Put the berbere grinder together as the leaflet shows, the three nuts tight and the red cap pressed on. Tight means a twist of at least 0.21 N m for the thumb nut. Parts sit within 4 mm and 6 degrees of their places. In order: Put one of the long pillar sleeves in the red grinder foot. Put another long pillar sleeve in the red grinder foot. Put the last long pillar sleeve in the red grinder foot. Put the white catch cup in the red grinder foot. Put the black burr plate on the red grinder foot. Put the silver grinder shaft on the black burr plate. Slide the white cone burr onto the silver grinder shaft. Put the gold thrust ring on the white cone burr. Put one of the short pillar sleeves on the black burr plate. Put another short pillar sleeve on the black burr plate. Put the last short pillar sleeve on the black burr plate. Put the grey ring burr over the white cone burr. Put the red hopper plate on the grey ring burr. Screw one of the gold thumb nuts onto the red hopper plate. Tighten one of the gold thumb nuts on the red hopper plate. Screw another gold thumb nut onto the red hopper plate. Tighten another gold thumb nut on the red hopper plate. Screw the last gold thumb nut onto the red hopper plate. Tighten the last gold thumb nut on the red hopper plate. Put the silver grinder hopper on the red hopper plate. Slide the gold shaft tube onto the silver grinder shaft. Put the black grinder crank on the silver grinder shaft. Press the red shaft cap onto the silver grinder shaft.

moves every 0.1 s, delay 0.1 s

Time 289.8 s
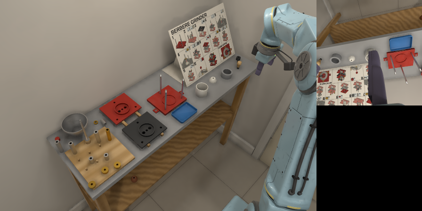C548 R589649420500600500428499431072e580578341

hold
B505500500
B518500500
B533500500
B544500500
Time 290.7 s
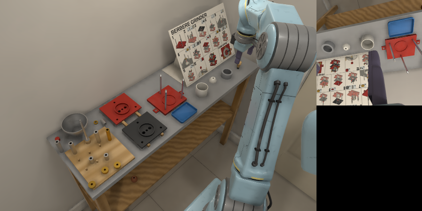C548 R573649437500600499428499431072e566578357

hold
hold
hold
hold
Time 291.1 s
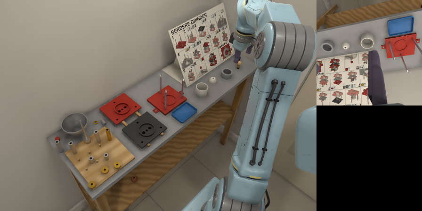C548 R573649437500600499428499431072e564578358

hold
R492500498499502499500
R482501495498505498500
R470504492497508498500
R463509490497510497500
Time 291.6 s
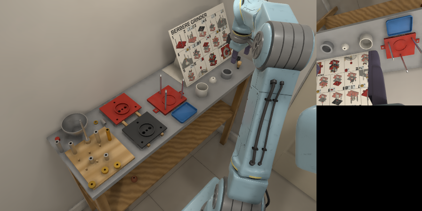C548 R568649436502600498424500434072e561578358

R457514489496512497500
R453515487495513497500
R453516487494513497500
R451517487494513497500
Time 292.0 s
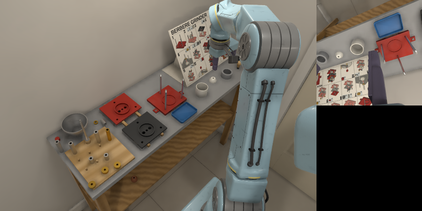C548 R551655431505600492415500447072e555577358

R452518487494513497500
R452518487494513498460
R453518487495513498460
R453518487495513498460
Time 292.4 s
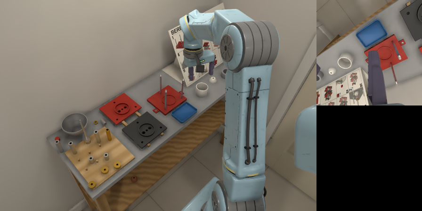C548 R530662425507598481406500466069e546580362

R451518487494513499468
R452518488494512500500
R452518488494513500500
R451519487494513500500
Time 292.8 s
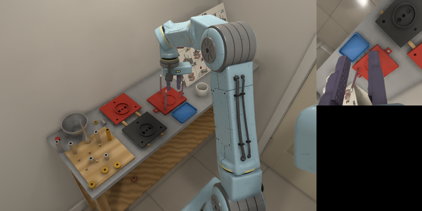C548 R509670419504596472401500484026e537584367

R452519487494513500500
R451519487494513500500
R451519487494513501500e480517514
R451520487494513501500
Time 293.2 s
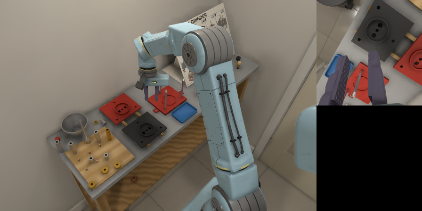C548 R488678413499593463400501505026e527590372

R452520487494513502500
R451520488494513502500
R451520488494513502500
R451521488494512502500
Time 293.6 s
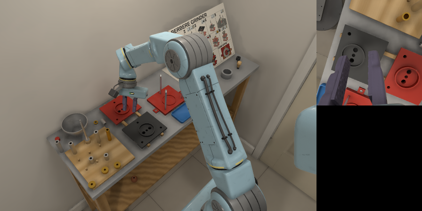C548 R467687408490589456403501524026e517598377

R453520488495512503500
R454520489495513503500
R458520490496512503500
R465519492497509503500
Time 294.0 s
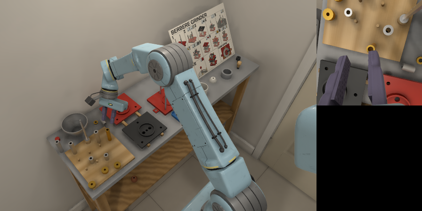C548 R445696402478585451409501542026e506608380

R475514495498507503500
R484511497498504502500
R493506499499502501500
hold
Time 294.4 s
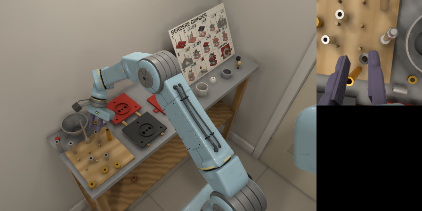C548 R434703399471582451414501552026e500615381

hold
hold
R502506501
R503513501
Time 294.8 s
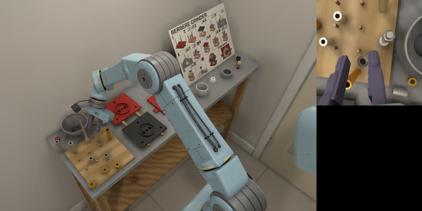C548 R433704399470582451415500552026e500615381

R502518501
R501520500
R501516500501500500500
R502511499
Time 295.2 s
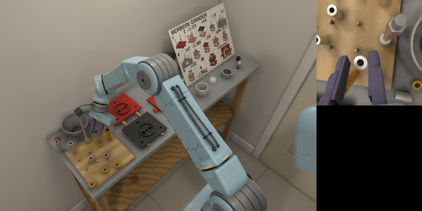C548 R434711400470582451415500552026e499618383

R502505499
R501502500
hold
R500500500500500500474
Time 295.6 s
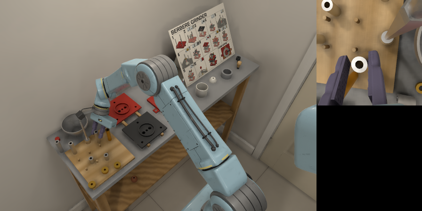C548 R435714399470582451415500552026e498620384

hold
hold
hold
hold
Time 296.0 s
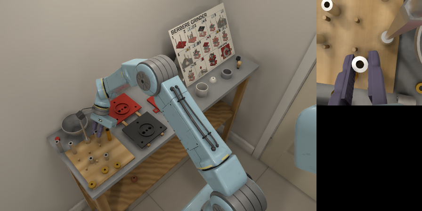C548 R435714399470582451415500552017e498620384

hold
hold
hold
R500490500
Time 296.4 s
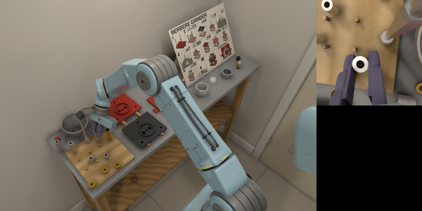C548 R435714399470582451415500552016e498620384

R500479500
R502468501
R506460503
R514456508
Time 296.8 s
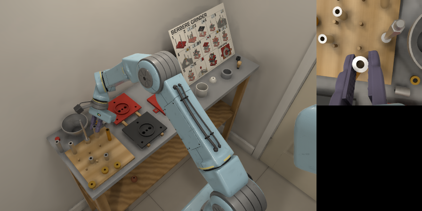C548 R435703400470582451415500552016e500615381

R522456513
R529462518
R535468521
R539474524
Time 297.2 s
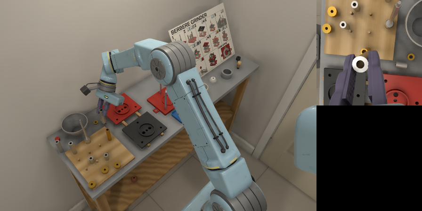C548 R446685406470582452415500552016e509604378

R540479525
R542483526
R544487527e527497510
R544490527
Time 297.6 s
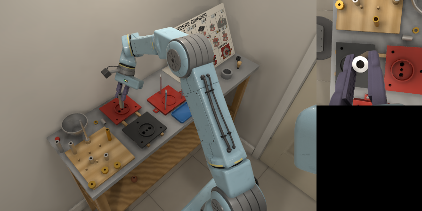C548 R464676417470582451415500552016e520600380

R544493528
R545496528
R545498528
R544501527
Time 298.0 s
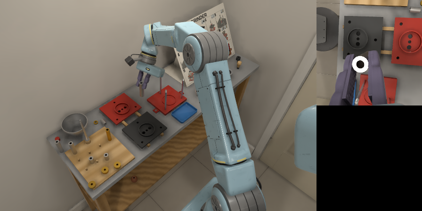C548 R484673430470582451415500552016e530600385

R544503527
R540506525
R533509521
R521512514
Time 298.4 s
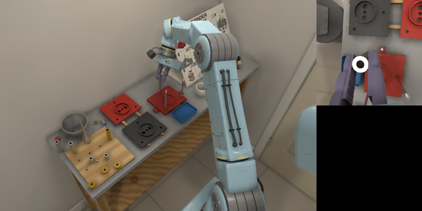C548 R502675441470582451415500552016e539605392

R510514506
R503509501
hold
hold
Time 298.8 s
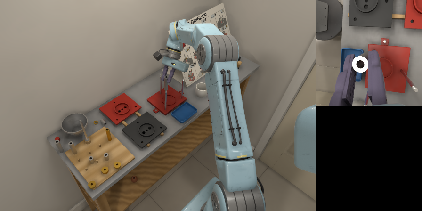C548 R506679444470582451415500552016e541609395

hold
R499502500
R499504500
R500504500
R500503500
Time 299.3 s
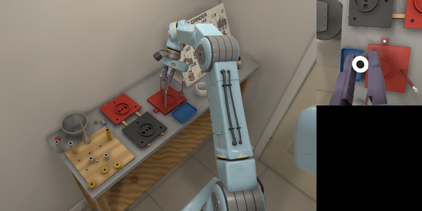C548 R506681444470582451415500552016e541609395

R500503500
R500503500
hold
hold
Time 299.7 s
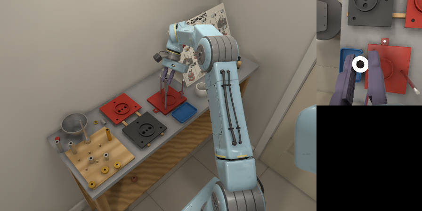C548 R506682444470582451415500552016e541609395

hold
R500509500
R500519500
R500530501
R500537500
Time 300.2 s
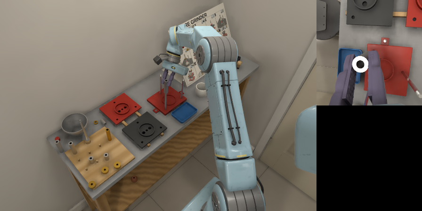C548 R506686444470582451415500552016e541611396

R499540500
R499539500
R500536501
R500528501
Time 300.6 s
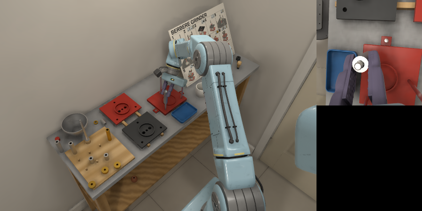C548 R506703444470582451415500552016e540619401

R500520500
R500514500500500500515
R500507501500500500507
hold
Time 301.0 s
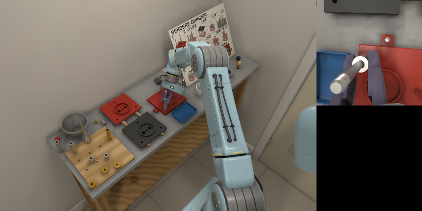C548 R506712444470582451415500552018e539624404

R500500500
hold
hold
R499491500
R498481501
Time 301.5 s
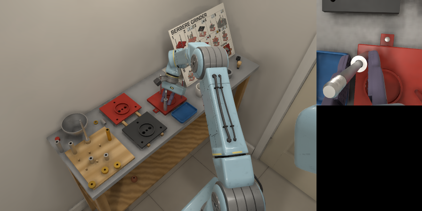C548 R506713444470582451415500552023e539624404

R499471501e505485492
R499463500
R497458498
R489458495500501500500
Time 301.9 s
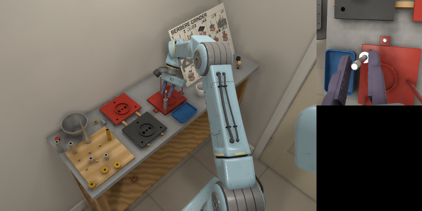C548 R505699444470582451415500552023e540618401

R475468488500502500500
R460480480500503500500
R453487477500503500500
R454489477500503500500
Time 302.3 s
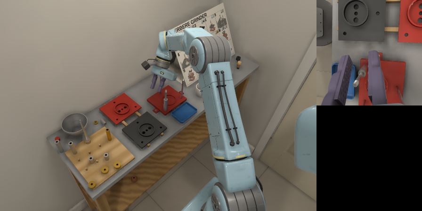C548 R492686438468582453417500555023e536609394

R453491477500503500500
R452493477500503500503
R452494477500503500500
R452494477500503500500
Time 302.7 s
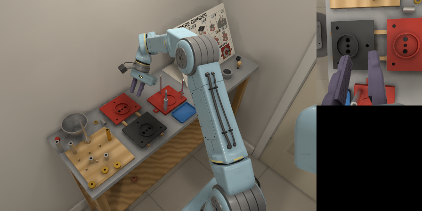C548 R472683428467582454419500559023e526605388

R452495477500503501500
R452497476500503501500
R453498477500504500500
R451499476500504500500
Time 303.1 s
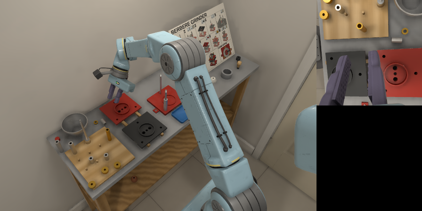C548 R451681417464582456422500563026e515604382

R452502477500503500500
R453503478500503500500
R452505476500503501500
R452508476500503501500
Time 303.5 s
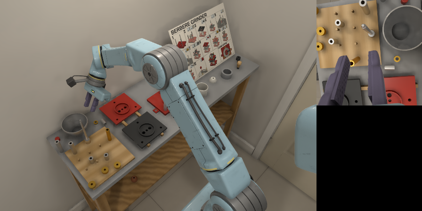C548 R430682407462582457425500567026e504606377

R453512478500504500500
R453516478500504500500e473520493
R456522479500503501500
R461527481500502501500
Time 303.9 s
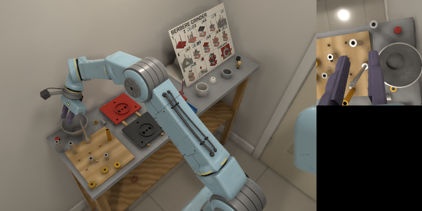C548 R409688397460582459429500570026e491613372

R469533485500502500500
R479535490500502500500
R489531496
R495524498
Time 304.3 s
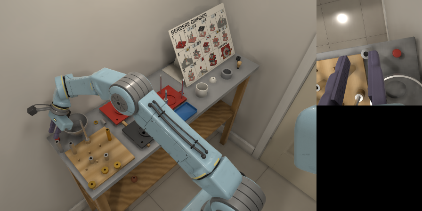C548 R397702391459582460431501572026e481625371

R499513500
R500504500
hold
hold
R501506499
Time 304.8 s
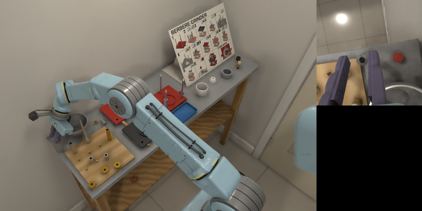C548 R396707390459582460431500572026e479629371

R502512499
R501518499
R501519500
R501517499
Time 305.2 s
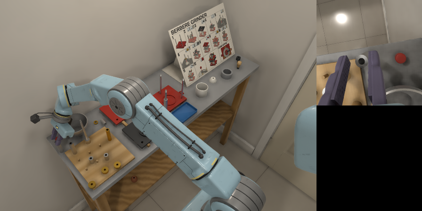C548 R397711390459582460431500572026e479631372

R501511499
R501505499
hold
hold
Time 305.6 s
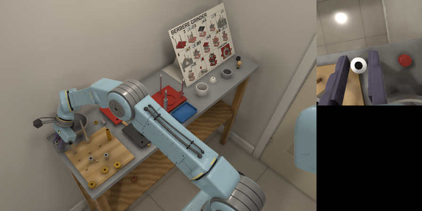C548 R397716390459582460431500572026e478633373

R500501500500500500473
hold
hold
hold
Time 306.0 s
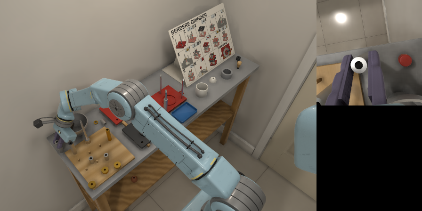C548 R397716390459582460431500572016e478633373

hold
hold
hold
hold
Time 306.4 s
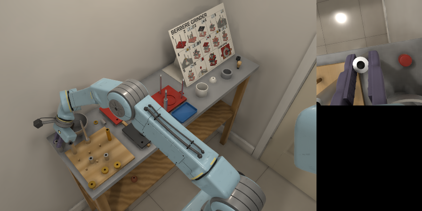C548 R397717390459582460431500572015e478633373

R500490500
R501479500
R503468502
R507461506500501500500
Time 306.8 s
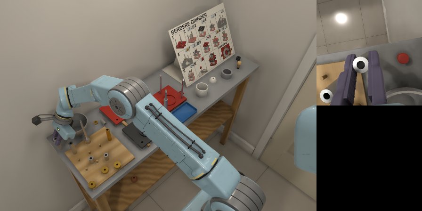C548 R398710390459582460431500572015e479631372

R516459512500502500500
R524460519500504500500
R530466524500505500500
R534471526500505500500
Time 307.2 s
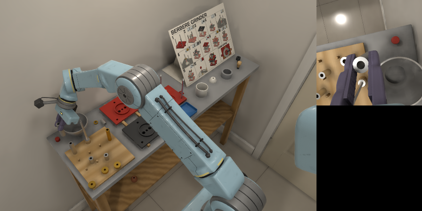C548 R405693396457582463434500575015e486619371

R537476529500505500500
R538480530500505500500
R539484531500505500500
R539486530500505500500
